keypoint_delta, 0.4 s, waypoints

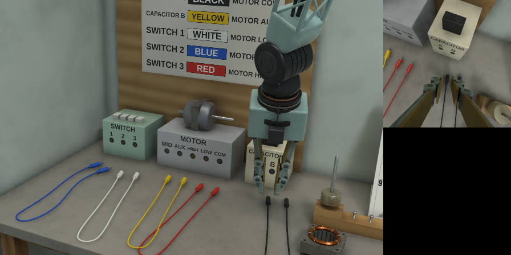R 202 484 966, 5 96 29, 98 0 -17, 24. Camera 545, 1 34 94, 100 -3 0

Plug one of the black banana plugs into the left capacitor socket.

R500535501500499500500499500
